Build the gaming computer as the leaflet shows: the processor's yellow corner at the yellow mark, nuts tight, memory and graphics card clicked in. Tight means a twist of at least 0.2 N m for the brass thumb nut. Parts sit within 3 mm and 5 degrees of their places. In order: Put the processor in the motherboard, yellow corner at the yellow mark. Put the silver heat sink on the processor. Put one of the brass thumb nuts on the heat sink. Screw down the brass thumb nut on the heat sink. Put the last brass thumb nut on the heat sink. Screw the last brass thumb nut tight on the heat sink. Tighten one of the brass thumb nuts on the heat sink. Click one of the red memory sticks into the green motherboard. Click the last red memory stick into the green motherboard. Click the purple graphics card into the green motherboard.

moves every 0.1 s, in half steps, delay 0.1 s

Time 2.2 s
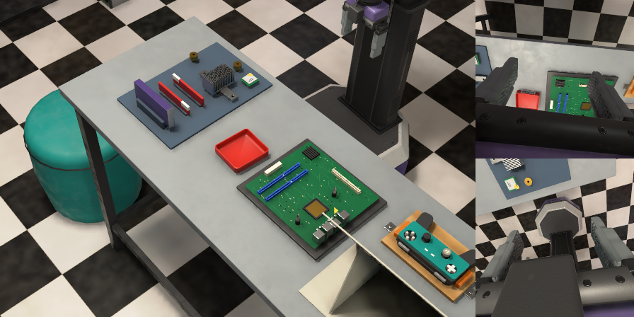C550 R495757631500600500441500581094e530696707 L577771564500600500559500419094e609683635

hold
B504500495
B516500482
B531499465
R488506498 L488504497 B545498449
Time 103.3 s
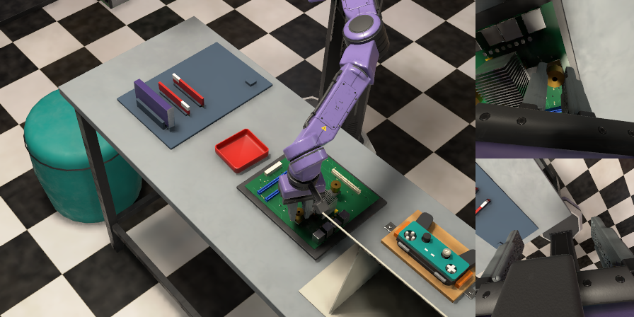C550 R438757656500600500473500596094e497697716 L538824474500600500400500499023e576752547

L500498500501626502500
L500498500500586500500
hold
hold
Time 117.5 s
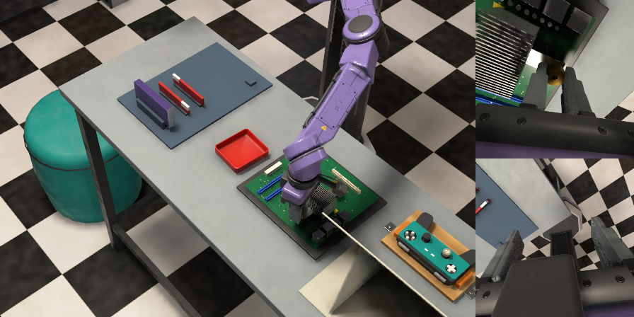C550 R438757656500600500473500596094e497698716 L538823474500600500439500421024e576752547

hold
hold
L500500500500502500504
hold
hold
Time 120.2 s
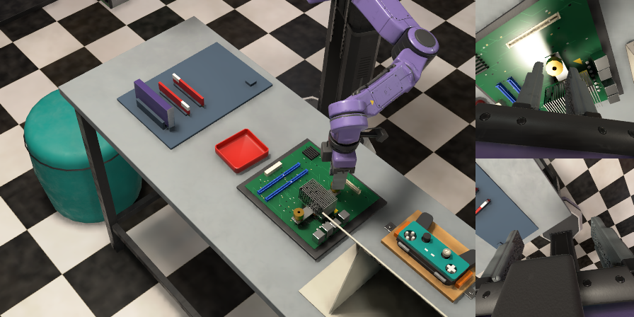C550 R438757656500600500473500596094e497698716 L561817494500600500504500400032e611773561

hold
Re498486501 L500510500e501492502
L501520502
L501528502500498500500
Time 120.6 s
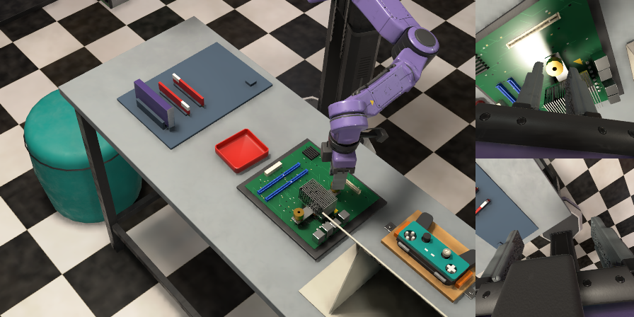C550 R438757656500600500473500596094e497696716 L562818494500600500504500400032e611772561

L501528502
L500522500
L500518500
hold
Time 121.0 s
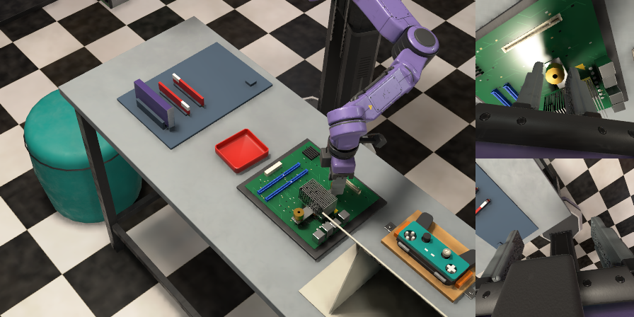C550 R438757656500600500473500596094e497696716 L562823494500600500505500400032e611773562

hold
hold
L499500503500500500487
hold
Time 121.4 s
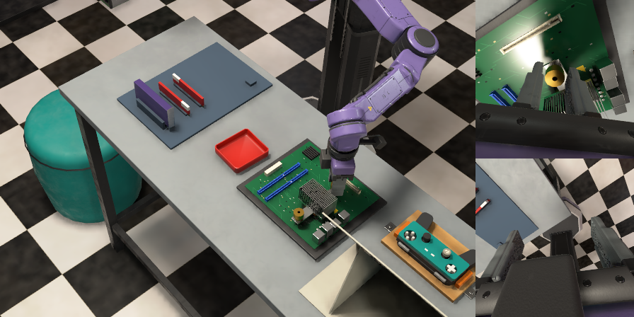C550 R438757656500600500473500596094e497696716 L562823494500600500505500400023e611773562

L501500502500506500500
L501500502500540500500
L500500500500576500494e494514502
L498500501500604500500
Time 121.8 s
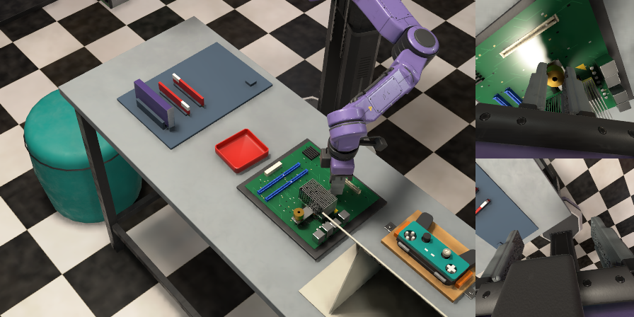C550 R438757656500600500473500596094e497696716 L562823494500600500492500400023e611774562

L498500501500610500500e490520502
L498500501500612500500
L499500503500612500500e490522502
L501500502500614500500
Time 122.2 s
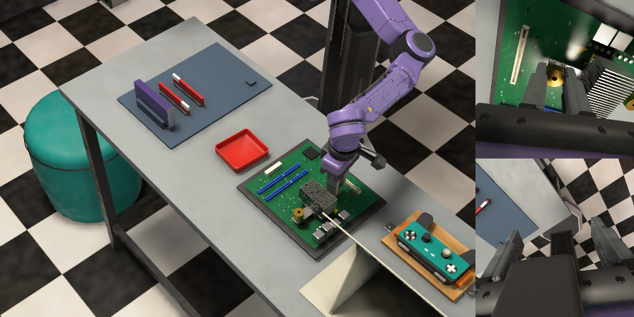C550 R438757656500600500473500596094e497696716 L562823494500600500431500427025e609777562

L500500500500614500500
L500500500500612500492e491518504
L500500500500604500504
L500500500500572500500
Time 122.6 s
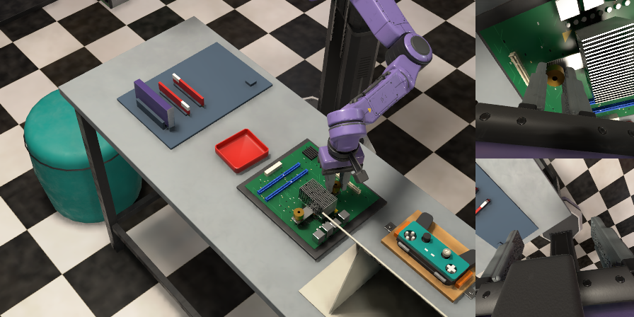C550 R438757656500600500473500596094e497696716 L562823494500600500401500489024e608779563

L500500500500538500500
hold
hold
hold
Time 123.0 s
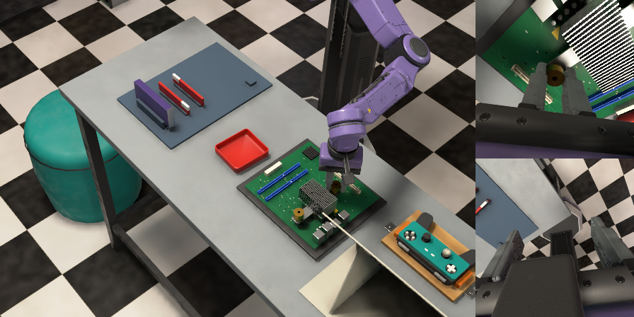C550 R438757656500600500473500596094e497696716 L562823494500600500401500513024e607781563

hold
hold
L500498500500500500514
L500498500500500500508
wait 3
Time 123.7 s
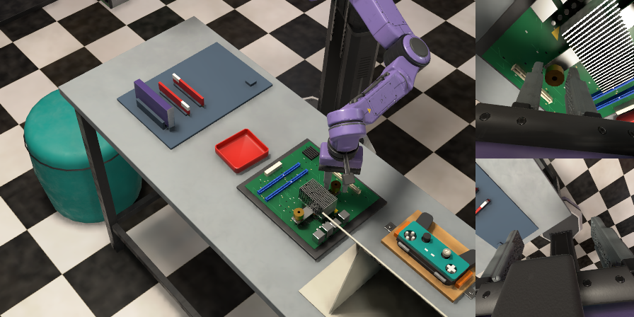C550 R438757656500600500473500596094e497696716 L562823494500600500401500513032e607781563

hold
Le504494500
Le514476496
Le519460494
Le523446492
